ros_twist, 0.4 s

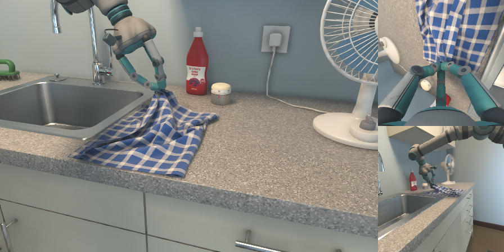R 713 -21 1008, 0 -52 -85, 51 73 -45, 0, tips 0 -8 180, 7 4 179, -12 7 179. Camera 11 -316 1202, 88 26 -39, 29 -96 1

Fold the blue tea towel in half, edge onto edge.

twist: {linear: {x: 0.059, y: 0.082, z: -0.112}, angular: {x: -0.36, y: -0.03, z: -0.03}}
gripper: {position: 0.000}
thumb: {thumb_x: 0.000, thumb_y: 0.000, thumb_z: 0.000}
index: {index_x: 0.000, index_y: 0.000, index_z: 0.000}
middle: {middle_x: 0.000, middle_y: 0.000, middle_z: 0.000}
